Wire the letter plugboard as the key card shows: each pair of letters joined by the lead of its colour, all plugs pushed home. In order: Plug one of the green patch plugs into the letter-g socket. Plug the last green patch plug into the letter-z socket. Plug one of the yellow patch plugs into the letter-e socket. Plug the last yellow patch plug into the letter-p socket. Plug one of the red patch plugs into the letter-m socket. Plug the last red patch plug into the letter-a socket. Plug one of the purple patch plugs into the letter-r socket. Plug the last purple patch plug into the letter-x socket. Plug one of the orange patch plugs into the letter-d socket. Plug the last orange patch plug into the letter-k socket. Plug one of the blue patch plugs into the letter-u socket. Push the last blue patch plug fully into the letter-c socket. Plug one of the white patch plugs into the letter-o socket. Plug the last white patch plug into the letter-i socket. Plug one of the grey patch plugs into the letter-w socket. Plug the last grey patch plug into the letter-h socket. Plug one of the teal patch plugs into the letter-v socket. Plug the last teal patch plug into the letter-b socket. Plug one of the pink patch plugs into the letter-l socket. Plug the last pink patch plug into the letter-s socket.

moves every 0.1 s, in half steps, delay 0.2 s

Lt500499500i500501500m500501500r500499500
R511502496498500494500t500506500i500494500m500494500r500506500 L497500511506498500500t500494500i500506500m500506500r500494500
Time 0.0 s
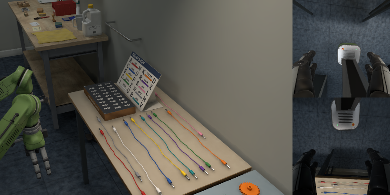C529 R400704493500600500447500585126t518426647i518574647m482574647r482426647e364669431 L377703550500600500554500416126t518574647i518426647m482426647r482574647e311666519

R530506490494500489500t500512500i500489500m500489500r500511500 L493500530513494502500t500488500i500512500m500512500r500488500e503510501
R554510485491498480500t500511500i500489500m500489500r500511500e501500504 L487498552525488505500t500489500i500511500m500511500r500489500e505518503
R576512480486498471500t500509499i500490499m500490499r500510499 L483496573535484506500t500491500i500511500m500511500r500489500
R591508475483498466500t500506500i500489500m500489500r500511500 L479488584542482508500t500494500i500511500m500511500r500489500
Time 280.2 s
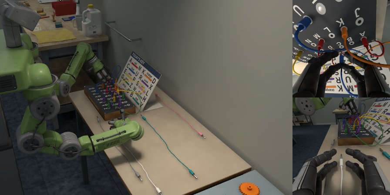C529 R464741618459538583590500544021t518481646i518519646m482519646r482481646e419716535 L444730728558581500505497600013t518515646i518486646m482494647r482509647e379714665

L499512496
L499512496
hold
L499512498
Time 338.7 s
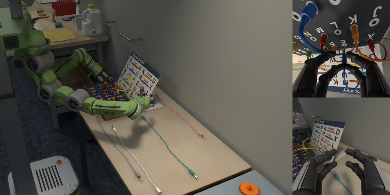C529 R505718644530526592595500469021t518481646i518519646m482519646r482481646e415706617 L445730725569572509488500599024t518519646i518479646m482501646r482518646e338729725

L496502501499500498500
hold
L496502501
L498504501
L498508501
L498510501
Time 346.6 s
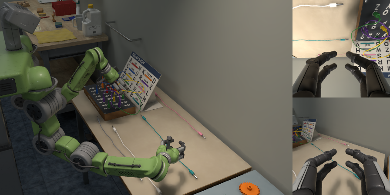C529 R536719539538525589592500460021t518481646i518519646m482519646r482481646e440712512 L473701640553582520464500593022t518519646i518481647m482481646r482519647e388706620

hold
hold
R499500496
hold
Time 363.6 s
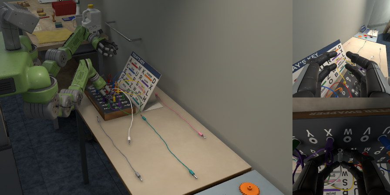C529 R445739693545587523455500590013t518486646i518514647m482506646r482489646e409696603 L454680721583533455452500412022t518519646i518481647m482481646r482518647e377672677

R498494494
hold
Rm500493497
Rt500499500i500501500m500510500r500495500
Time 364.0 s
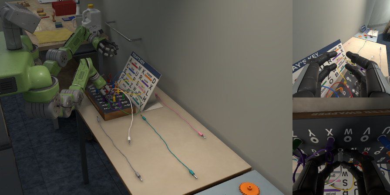C529 R445739693544587522455500589013t518485646i518514647m482507647r482489647e409697603 L454680722583533455452500412022t518519646i518481647m482481646r482518647e377672677

R499492496t500495500i500504500m500515499r500491500
R497486497500502500500m500516500r500490500
R496476493498504501500t500496500m500507500r500495500
R497460490497508503500m500500501r500499500
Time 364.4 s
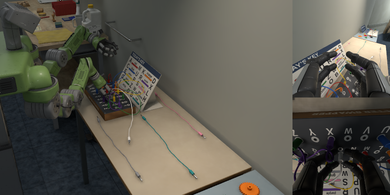C529 R445737693544587521456500590021t518481646i518518647m482521646r482481646e409696603 L454680722583533455452500412022t518519646i518481647m482481646r482518647e377672677

R505438484497518509500r500501500
R517422474495530518500t500501500
R532428463493540525500
R547440456493546530500 L502500493
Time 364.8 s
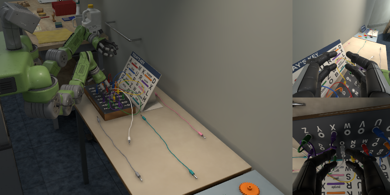C529 R446726690540591514468500595022t518480646i518518647m482519647r482481646e411687606 L454680722583533455452500412022t518519646i518481647m482481646r482518647e377672677

R555456449493550532500t500501500 L510504480501502502500e508514498
R560466445498550532500 L522512464504506507500e517530493
R562478443501550531500 L532522444509506514500e524540482
R565484440503550530500 L540532427511508522500e527528466
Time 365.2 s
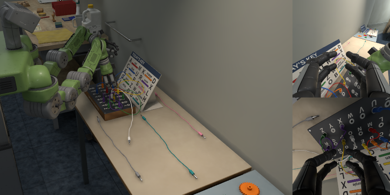C529 R457716680521598500503499600021t518481646i518518647m482519647r482481646e423672607 L456681718581535454451500413022t518519646i518481647m482481646r482518647e379676676

R570488436505550530500 L542534415514510523500
R571494433508552527500 L540538408515514522500
R572500431510552524500e563518455 L536542402512516519500
R574498430514550523500 L534536401511518515500
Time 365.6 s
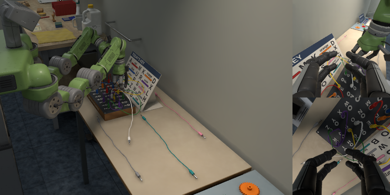C529 R471714668500600501540500592021t518482646i518518647m482519647r482481646e437669599 L465690701571552453445500417022t518519646i518481647m482481646r482518647e385681666

R577502425515552520500 L530538402508522512500
R580500420514552519500 L527534401507524508500
R578504416513552515500 L522536398504526505500
R578502414514550512500 L520536397503526503500
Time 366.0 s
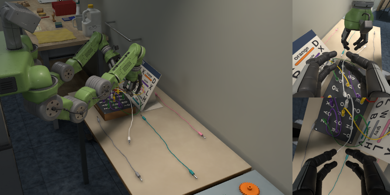C529 R488715653487598514572499569021t518482646i518518647m482519647r482481646e449674586 L472698680559562447433500426022t518519646i518481647m482481646r482518647e389686656

R577502413513548508500 L520536397501528502500
R577502413513548507500 L520536397497530499500
R573500412509546503500 L518536398495532497500
R570496411507542502500e520522445 L516538398494532495500e514510485
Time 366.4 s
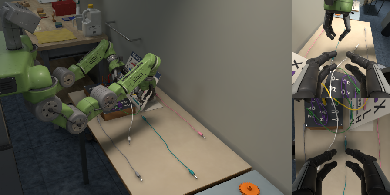C529 R505715635488595529592500538021t518482646i518518647m482519647r482481646e455680570 L476707658546563437419500441022t518519646i518481647m482481646r482518647e392690648

R560492418507538502500 L515540401492534494500
R547492430507530502500 L515542401490534495500
R532492450506522500500 L513546403488534495500
R521494466504516499500 L512552406484534497500
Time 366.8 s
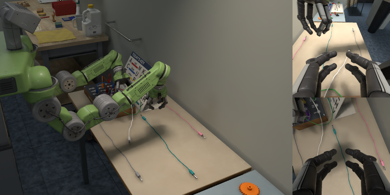C529 R519714618496593537599500511021t518482646i518518647m482519647r482481646e458683559 L479715636530558424407501463022t518519646i518481647m482481646r482518647e396693642

R510498484502508499500 L509560411484534497500
L508566420484532497500
R497498499 L508568439487526498500
L504564459491520499500
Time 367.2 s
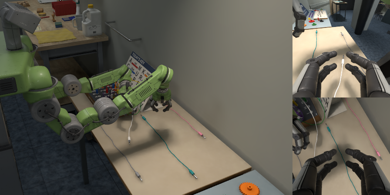C529 R522713613499592540600500503021t518482646i518518647m482519647r482481646e458684556 L481728616510548413401500488022t518519646i518481647m482481646r482518647e405697638

L499552477496512499500
L499536490499504498500
L497516499
L498504501500500500500
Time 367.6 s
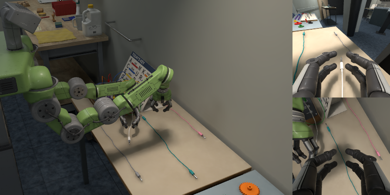C529 R522713613499592539600499504021t518482646i518518647m482519647r482481646e458684556 L482740610501544410400500499022t518519646i518481647m482481646r482518647e410700637

L498500501500500500500
Le497520499
hold
hold
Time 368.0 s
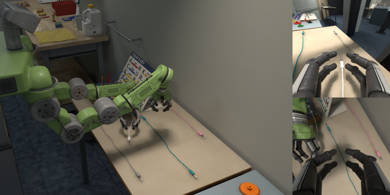C529 R522713613499592539600499504021t518482646i518518647m482519647r482481646e458684556 L482741610501544410400500499022t518519646i518481647m482481646r482518647e411701637

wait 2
R496500501
L496498501
R496500501
hold
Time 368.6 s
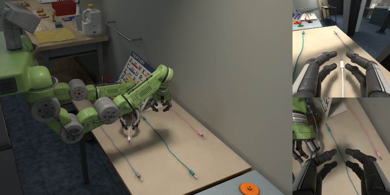C529 R522714614499592539600500504021t518482646i518518647m482519647r482481646e458684556 L482741610501544410400500499022t518519646i518481647m482481646r482518647e410701638

hold
hold
L494512494506494500500
L490526488513488500500
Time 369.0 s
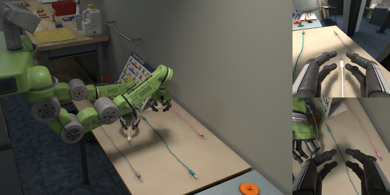C529 R522714614499592539600499504021t518482646i518518647m482519647r482481646e458684557 L482741610501544410400500499022t518519646i518481647m482481646r482518647e410701638

L491536484513488500500
L493538485508492499500
L496534489504496501500
L498526492
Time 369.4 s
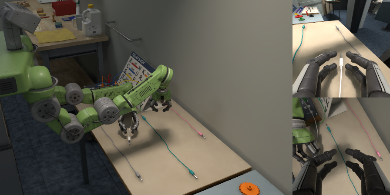C529 R522713614499592539600499504021t518482646i518518647m482519647r482481646e458684556 L481748608508551414400500491022t518519646i518481647m482481646r482518647e404708634

L499518496
L497510499
L497504499
Le497514499
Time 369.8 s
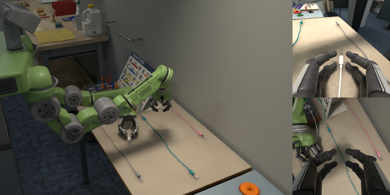C529 R522714614499592539600500504021t518482646i518518647m482519647r482481646e458684557 L481752607508551414400500491022t518519646i518481647m482481646r482519647e404709633

hold
hold
Lt500498500i500503500m500502500r500497500
Lt500496500i500505500m500504500r500495500
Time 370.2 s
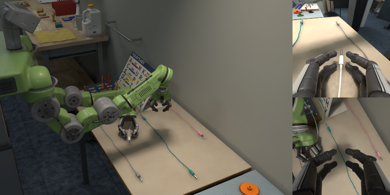C529 R522714614499592539600499504021t518482646i518518647m482519647r482481646e458684557 L481752607508551415400500490022t518519646i518481647m482481646r482519647e404710633

Lt500496500i500505500m500505500
Lt500496500i500506500m500505500r500494500
Lt500496500i500506500m500505500r500494499
Lt500496500i500506500m500505500r500493499
Lt500496500i500506500m500505500r500493499
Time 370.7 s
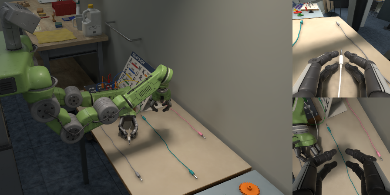C529 R522714614499592539600499504021t518482646i518518647m482519647r482481646e458684557 L481752607508551415400500490010t518514646i518488647m482486647r482517647e404710633

Lt500496500i500506500m500505500r500493499
Lt500496500m500505500r500493499
Lt500496500m500505500r500493499
Lt500496500m500501500r500496499
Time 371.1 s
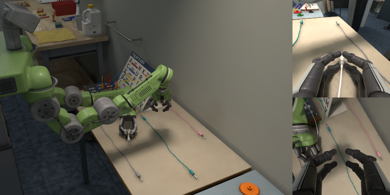C529 R522714614499592539600499504021t518482646i518518647m482519647r482481646e458684557 L481752607508551415400500490000t518509646i518494647m482492647r482514647e404710633

Lt500497498i500508496m500506497r500492497
Lt500492495i500515492m500513493r500485493
Lt500487493i500522488m500520489r500477489
Lt500485492i500523487m500521488r500476488
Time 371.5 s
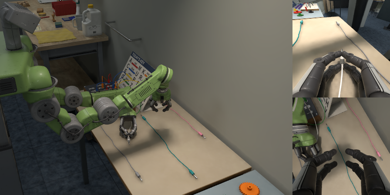C529 R522714614499592539600499504021t518482646i518518647m482519647r482481646e458684557 L481752607508551414400500490000t518507646i518496647m482494646r482513647e404710633

Lt500486493m500521489
R499496498 L497500499502500499500r500477489
R501488491503506501500 L500490500506502500500
R503476484506514500500 L503478501511506501500
